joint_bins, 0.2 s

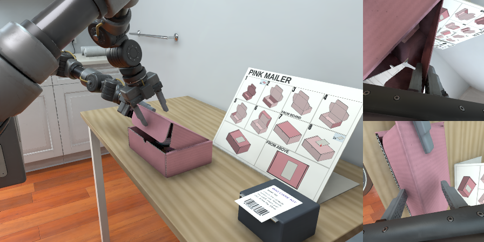R joints 130 -2 -116 113 -59 4 -70, 500 -11 147, 41 2 -91, 91 5 41, 70. L joints 82 51 -102 120 1 0 16, 522 68 132, 33 -92 -20, 53 0 85, 8. Torso joints 605. Base. Camera 150 -774 425, 48 81 -34, 86 -51 0

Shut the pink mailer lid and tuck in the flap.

127 128 127 127 128 127 128 162 126 128 128 128 130 127 124 12 128 128 128 128
